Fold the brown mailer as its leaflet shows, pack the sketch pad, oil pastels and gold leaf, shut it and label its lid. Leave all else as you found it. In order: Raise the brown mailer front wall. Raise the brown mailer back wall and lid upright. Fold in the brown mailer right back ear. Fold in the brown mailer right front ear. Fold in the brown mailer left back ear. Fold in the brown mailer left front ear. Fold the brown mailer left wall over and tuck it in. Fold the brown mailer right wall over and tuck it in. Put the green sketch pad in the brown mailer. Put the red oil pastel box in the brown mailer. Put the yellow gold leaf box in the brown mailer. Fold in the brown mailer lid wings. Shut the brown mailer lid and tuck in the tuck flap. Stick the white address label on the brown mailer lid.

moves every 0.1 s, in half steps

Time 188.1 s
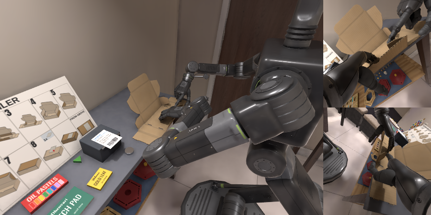C534 R537638471497600495446495416007t554573596i519650587m505540564r490537559l476537554e625593496 L520639426484598515579522443096t515512623i521394624m504393625r487393621l472395602e506601336

Rt501500499i508495508
Rt501501499i511491512
Ri510488513
Rt501501499i510488511
Rt501500499i505493506
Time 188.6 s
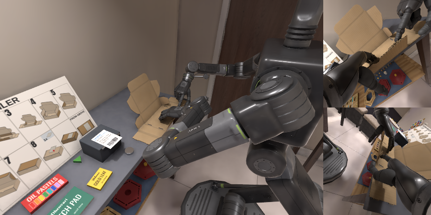C534 R537638471497600495446494416000t555574594i534635605m505540564r490537559l476537554e625593496 L520639426484598515579522443096t515512623i521394624m504394625r487393621l472395602e506601336

Rt501500499i499502498
Rt501500499i491510490
Rt501500499i490511488
Rt501500499i490511486
Rt500500501i492508488
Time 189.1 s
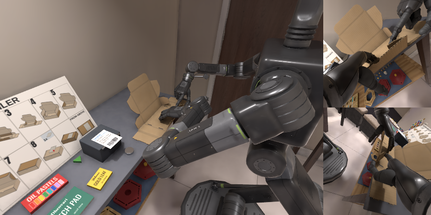C534 R537638471497600495446495416005t557574593i521649590m505540564r490537559l476537554e625593496 L520639426484598515579522443096t515512623i521394624m504393625r487393621l472395602e506601336

Rt498500502i498504494
Ri505497505
Rt498499502i508493510
Ri510490514
Ri510489513
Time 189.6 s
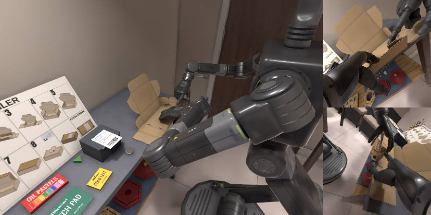C534 R537637471497600495446494416006t554573596i528648591m505540564r490537559l476537554e625593496 L520639426484598515579522443096t515512623i521394624m504393625r487393621l472395602e506601336

Ri510488513
Rt500500499i507488513
Ri499489510 Lm500506502
Rt501501499i491497504
Ri489504496
